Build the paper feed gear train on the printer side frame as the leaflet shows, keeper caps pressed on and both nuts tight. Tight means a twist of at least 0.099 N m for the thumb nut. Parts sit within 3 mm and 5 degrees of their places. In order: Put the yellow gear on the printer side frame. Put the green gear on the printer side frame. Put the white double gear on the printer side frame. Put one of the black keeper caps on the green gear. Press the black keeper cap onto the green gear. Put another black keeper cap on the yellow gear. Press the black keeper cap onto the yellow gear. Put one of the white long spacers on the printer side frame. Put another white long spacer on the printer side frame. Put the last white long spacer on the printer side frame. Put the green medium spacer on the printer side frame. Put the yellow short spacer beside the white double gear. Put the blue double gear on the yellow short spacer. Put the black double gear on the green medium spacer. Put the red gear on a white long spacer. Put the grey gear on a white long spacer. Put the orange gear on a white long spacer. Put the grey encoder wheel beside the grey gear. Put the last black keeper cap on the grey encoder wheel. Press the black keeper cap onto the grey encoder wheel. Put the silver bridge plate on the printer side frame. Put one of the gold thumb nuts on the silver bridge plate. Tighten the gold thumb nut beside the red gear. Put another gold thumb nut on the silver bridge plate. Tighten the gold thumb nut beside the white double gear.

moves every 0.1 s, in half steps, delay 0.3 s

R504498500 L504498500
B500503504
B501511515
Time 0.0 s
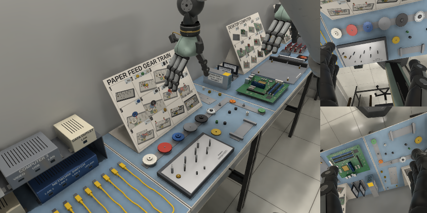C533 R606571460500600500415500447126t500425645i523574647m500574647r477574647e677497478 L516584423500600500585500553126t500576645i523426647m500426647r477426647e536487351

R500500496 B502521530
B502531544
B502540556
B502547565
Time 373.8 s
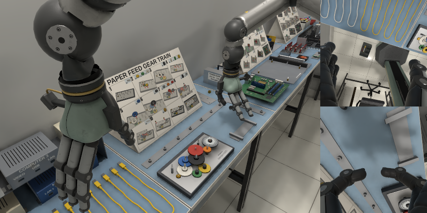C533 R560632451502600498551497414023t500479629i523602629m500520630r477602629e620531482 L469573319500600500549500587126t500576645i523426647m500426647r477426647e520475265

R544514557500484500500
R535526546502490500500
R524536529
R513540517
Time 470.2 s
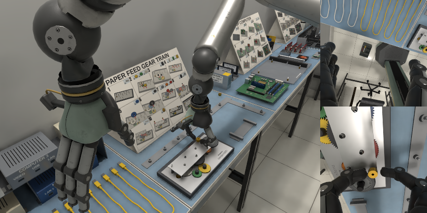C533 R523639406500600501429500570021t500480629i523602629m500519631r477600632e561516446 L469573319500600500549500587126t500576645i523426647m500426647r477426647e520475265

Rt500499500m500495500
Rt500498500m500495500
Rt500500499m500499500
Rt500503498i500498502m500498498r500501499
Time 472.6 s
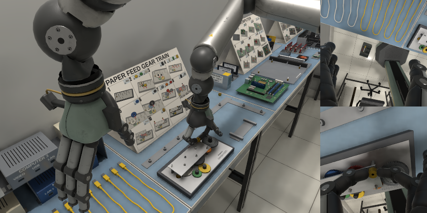C533 R524639406500600500583499556011t500483629i523589640m500512630r477589640e564529454 L469573319500600500549500587126t500576645i523426647m500426647r477426647e521475265

Rt500499500m500501500r500501500
hold
Rt500498500
Rm500501500
Rt500496500m500503500r500499501
Rt500497500m500504500
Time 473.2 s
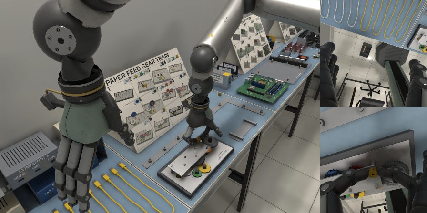C533 R524639406500600500582499557013t500483629i523589640m500513631r477588641e564529454 L469573319500600500549500587126t500576645i523426647m500426647r477426647e521475265

Rt500498500i500503498m500504500r500502499
Ri500508494r500508494
R502500500500496502500i500511492r500510492
R502500500500480502500i500510492r500507494
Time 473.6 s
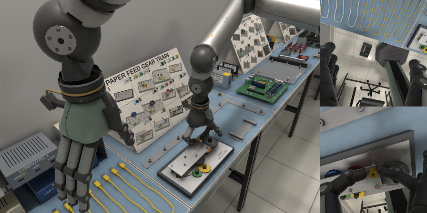C533 R524639406500600500582499557019t500480629i523589640m500516631r477588641e564529454 L469573319500600500549500587126t500576645i523426647m500426647r477426647e520475265

R504498502500460500500i500507494e498488494
R502498500500436500500t500501500r500504497e495480490
R502498500500416500500i500503498r500505496e493480488
R502500500500408500500r500510491e493480488
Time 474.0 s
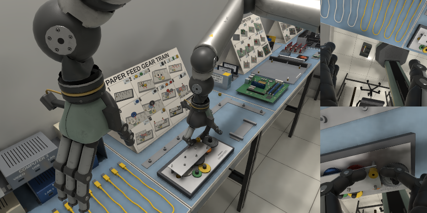C533 R524639406500600500573500569021t500479629i523600632m500518631r477593637e564528454 L469573319500600500549500587126t500576645i523426647m500426647r477426647e521475265

R500500502500408500500r500508493e495480486
R502500502500406500500r500508493e495480486
R502498500500404500500
R502496498500406500500r500504496
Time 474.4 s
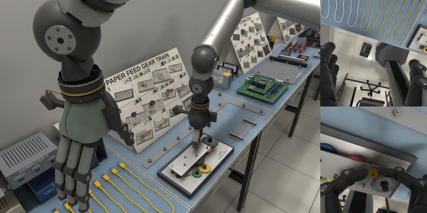C533 R523639406500600500516500599021t500480629i523603629m500518631r477598633e563523451 L469573319500600500549500587126t500576645i523426647m500426647r477426647e520475265

R502498500500412500500r500502498
R502498500500426500500
R500498500500446500500r500503497
R502498500500472500500r500503497
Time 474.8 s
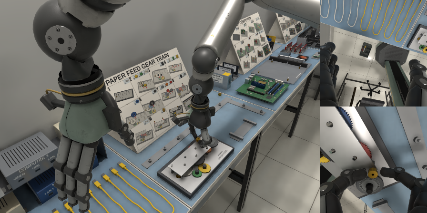C533 R523639405500600500456500590021t500480629i523603629m500518631r477601630e562519449 L469573319500600500549500587126t500576645i523426647m500426647r477426647e520475265

R502500500
hold
hold
Rt500502500m500498500r500502498
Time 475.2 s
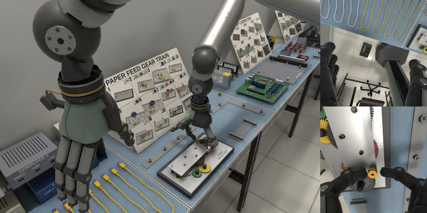C533 R523639405500600500429500570021t500480629i523603629m500518631r477601631e561517447 L469573319500600500549500587126t500576645i523426647m500426647r477426647e520475265

Rt500505500m500495500
Rm500495500
Rt500504500m500495500
Rt500498500m500495500
R502498502t500499499m500499499
Rt500501498i500498502m500496497r500501499
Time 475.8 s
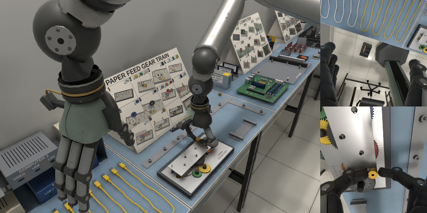C533 R523639405500600500429500570013t500483629i523603629m500514631r477600631e561517447 L469573319500600500549500587126t500576645i523426647m500426647r477426647e520475265

Rt500503498i500495504r500498502
Ri500494505m500496498r500496503
Rt500503499i500494505m500497499r500496503
R502498500500502500500i500494505
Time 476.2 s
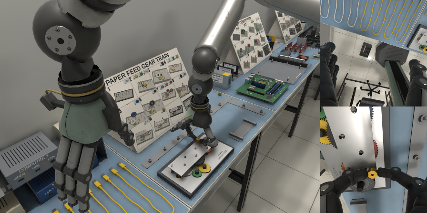C533 R523639406500600500429500570012t500482629i523601631m500512630r477599632e561517447 L468573319500600500549500587126t500576645i523426647m500426647r477426647e520475265

R502498502500518500500i500494504r500495503
R504498502500540500500t500503499i500497502m500496498r500495504
R504498502500566500500r500495504
R504498502500584500500i500497502r500496503e505518514
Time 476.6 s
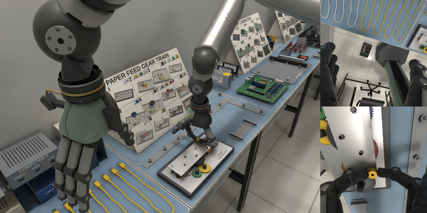C533 R523639405500600500430500572012t500483629i523595636m500512630r477595635e561517447 L469573319500600500549500587126t500576645i523426647m500426647r477426647e520475265

R504498502500592502500r500501499e505518514
R504498502500594502500e505520514
R504498500500594500500i500498501r500502498
R504498500500594500500r500499501
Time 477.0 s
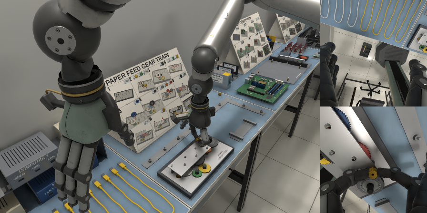C533 R523639406500600500476500597011t500483629i523591638m500512630r477590640e562520449 L469573319500600500549500587126t500576645i523426647m500426647r477426647e520475265

R502498500500594500500i500499501r500497502
R502498500500592500500i500498501
R502498500500574500500r500501499
R502498498500554502500i500500499r500500499
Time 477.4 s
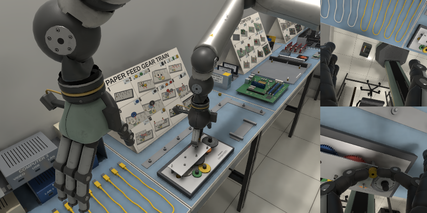C533 R523639406500600500552500585011t500483629i523589640m500512630r477591638e563526453 L469573319500600500549500587126t500576645i523426647m500426647r477426647e520475265

R502498498500528502500i500499500r500499500
R502498500500510500500
R502498500r500497502
hold
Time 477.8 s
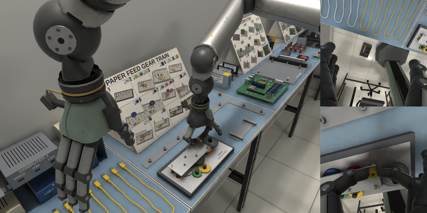C533 R524639406500600500582500557011t500484629i523587640m500513630r477589639e564529455 L469573319500600500549500587126t500576645i523426647m500426647r477426647e520475265

Rt500502499m500497499r500499501
Rt500501500m500499500r500501499
Rt500499500m500501500
hold
Rt500498500
Rm500501500
Rt500496500m500503500
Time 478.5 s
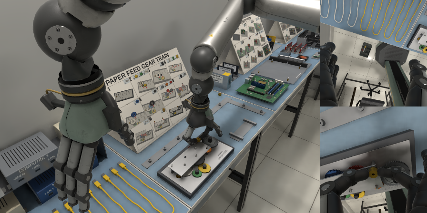C533 R523639406500600500582500557014t500483629i523586641m500514631r477588639e564529454 L469573319500600500549500587126t500576645i523426647m500426647r477426647e520475265

Rt500497500m500504500
Rt500498500i500501499r500501499
Ri500509495r500508495
R502498500500496500500i500512492r500509494
R502500500500480500500i500512491r500509494e498490496
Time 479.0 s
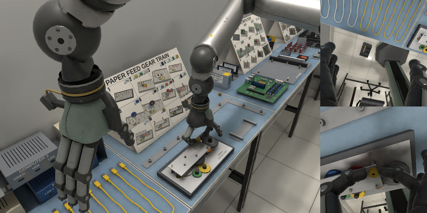C533 R523639406500600500582500557019t500480629i523586641m500517631r477588639e564529454 L469573319500600500549500587126t500576645i523426647m500426647r477426647e520475265

R502500502500460500500i500508493r500508494
R502498502500436500500i500506495
R502498502500416500500r500504497
R502498502498408500500r500502498
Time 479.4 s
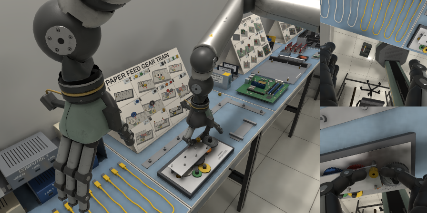C533 R523639406500600500573499569021t500480629i523598632m500518631r477598633e564528454 L469573319500600500549500587126t500576645i523426647m500426647r477426647e520475265

R502498502498406500500
R502498500500406500500e493474484
R502498500500406502500r500503497e491474481
R500498500500406500500r500503498e493476482
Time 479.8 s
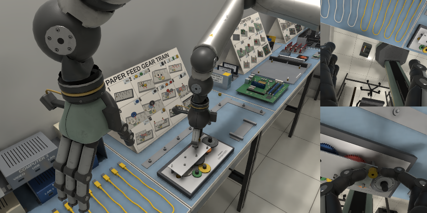C533 R523639406500600500525500597021t500480629i523602629m500518631r477602630e563525452 L469573319500600500549500587126t500576645i523426647m500426647r477426647e520475265

R502500500500410500500
R502498500500426500500
R502496500500446500500
R502498500500472500500
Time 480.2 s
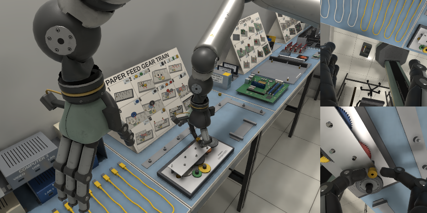C533 R523639406500600500456500590021t500480629i523602629m500518631r477601631e562519449 L469573319500600500549500587126t500576645i523426647m500426647r477426647e520475265

hold
hold
R502500500500500500500
hold
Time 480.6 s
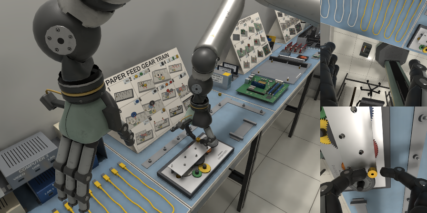C533 R523639406500600500429500570021t500480629i523602629m500518631r477602629e561517447 L469573319500600500549500587126t500576645i523426647m500426647r477426647e520475265

Rt500502500m500498499
R504498502t500505500m500495500
Rm500495500
Rt500504500m500495500
Rt500499500m500495500
Rt500498500m500497500
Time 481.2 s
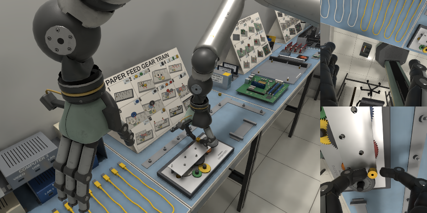C533 R523639405500600500429500570018t500481629i523602629m500517631r477602629e561517447 L469573319500600500549500587126t500576645i523426647m500426647r477426647e520475265

Rt500501499i500499501m500497498r500499501
Rt500503498i500495504m500497497r500494505
Ri500494505m500497498
Rt500503499i500494505r500494505
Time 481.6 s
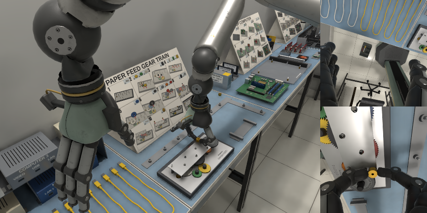C533 R523639406500600500429500570013t500482629i523602629m500512631r477602629e561517447 L469573319500600500549500587126t500576645i523426647m500426647r477426647e520475265

R502498500500502502500i500495504r500494504
R502498500500520502500i500494504r500495504
R502498502500540500500
R502498502498564500500
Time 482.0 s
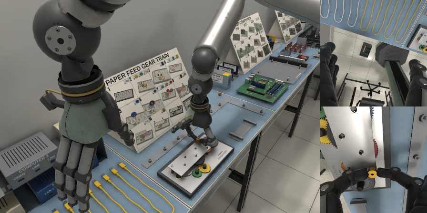C533 R523639406500600500429500570012t500483629i523596634m500512630r477596634e561517447 L469573319500600500549500587126t500576645i523426647m500426647r477426647e520475265

R504498502500584500500
R504498502500594500500i500499501r500500499
R504500502500592500500m500496498e505520512
R504500502500594500500t500503499i500498502r500499500e503518510
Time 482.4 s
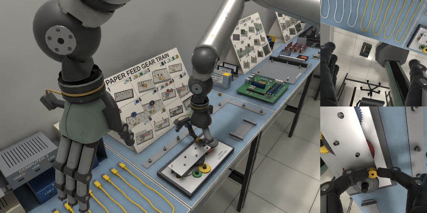C533 R523639406500600500451500587011t500483629i523591637m500512631r477593637e562519449 L469573319500600500549500587126t500576645i523426647m500426647r477426647e520475265

R502498500500594500500i500497502r500496502
R502500500500596500500i500497502r500496503
R502500500500590500500
R504498500500574502500
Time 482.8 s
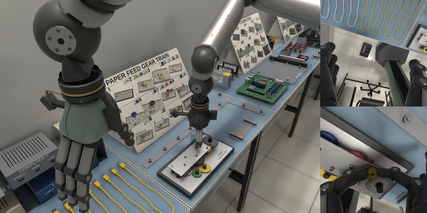C533 R523639406500600500519500598011t500483629i523591638m500512630r477592637e563523452 L469573319500600500549500587126t500576645i523426647m500426647r477426647e521475265

R504500498500554502500
R502498498500528500500i500498501r500498501
hold
hold
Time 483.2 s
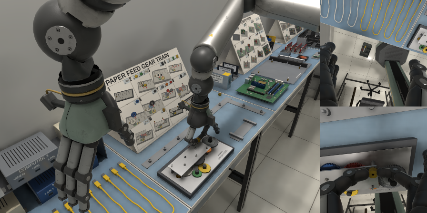C533 R524639406499600500578500563011t500484629i523588640m500512630r477588640e564529455 L469573319500600500549500587126t500576645i523426647m500426647r477426647e520475265

R502500500500500500500
Rt500502499
Rt500501500m500499500
Rt500499500m500501500
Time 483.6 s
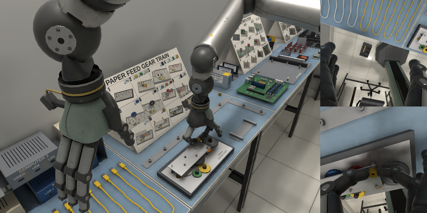C533 R524639406500600500582500557011t500484629i523586641m500512631r477586641e564529455 L469573319500600500549500587126t500576645i523426647m500426647r477426647e520475265

hold
Rt500498500m500501500
Rm500501500
Rt500496500m500503500
Rm500504500
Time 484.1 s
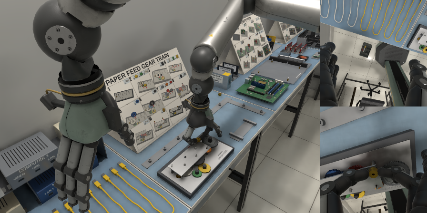C533 R524639406500600500582500557013t500483629i523586641m500514631r477586641e564529455 L469573319500600500549500587126t500576645i523426647m500426647r477426647e520475265

Rt500498500i500502499r500502499
Ri500509494r500509494
R504498500500496500500i500512492r500512492
R502498500500480500500i500512491r500512492
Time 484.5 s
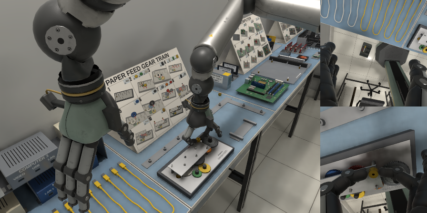C533 R524639406500600500582500557018t500480629i523586641m500516631r477586641e564529455 L469573319500600500549500587126t500576645i523426647m500426647r477426647e520475265

R502498502500460500500i500509493r500509493
R502498502500436500500e495480490
R502498502500416500500r500503497
R500498500500408502500
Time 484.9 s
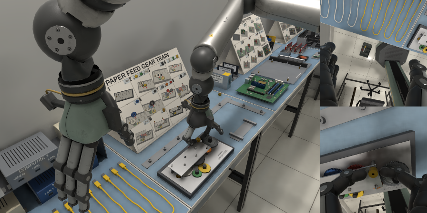C533 R524639406500600500579500562021t500480629i523597634m500518631r477597634e564529454 L469573319500600500549500587126t500576645i523426647m500426647r477426647e520475265

R502498500500406500500i500501499
R502498502500406500500
R500500500500404500500
R500500500500404500500e493476480
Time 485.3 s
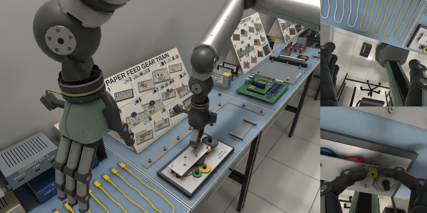C533 R523639406500600500533500594021t500480629i523602630m500518631r477602630e563525452 L469573319500600500549500587126t500576645i523426647m500426647r477426647e520475265

R502498500500410500500e493474480
R502496500500426500500
R502498500500446500500
R502500502500470500500
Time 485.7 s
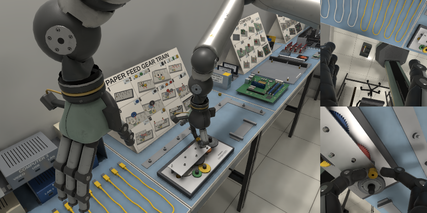C533 R523639406500600500464500593021t500480629i523602629m500518631r477602629e562520449 L469573319500600500549500587126t500576645i523426647m500426647r477426647e520475265

hold
hold
hold
Rt500504500m500496499
